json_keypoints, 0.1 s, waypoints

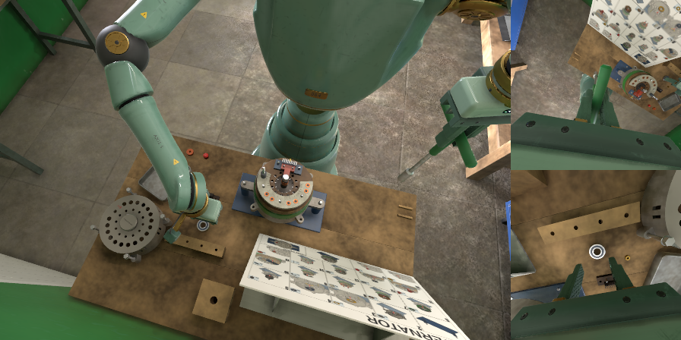R 520 -206 821, -1 0 -100, 1 -100 0, 47. L 359 219 1172, 0 0 -100, 34 -94 0, 14. Base. Camera 675 -20 1574, -40 -11 -91, -28 96 0
{"right": {"points": [521.0, -205.7, 940.8, 519.7, -172.6, 820.7, 520.5, -239.2, 820.8]}, "left": {"points": [358.6, 219.3, 1291.8, 364.9, 203.4, 1171.8, 353.2, 235.4, 1171.8]}, "base": [0.0, 0.0, 0.000]}

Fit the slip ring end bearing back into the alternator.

{"right": {"points": [528.8, -213.2, 922.3, 527.1, -180.0, 802.3, 528.0, -246.6, 802.3]}, "left": {"points": [359.1, 219.8, 1292.2, 362.3, 210.0, 1172.3, 355.4, 228.8, 1172.2]}, "base": [0.0, 0.4, -0.001]}
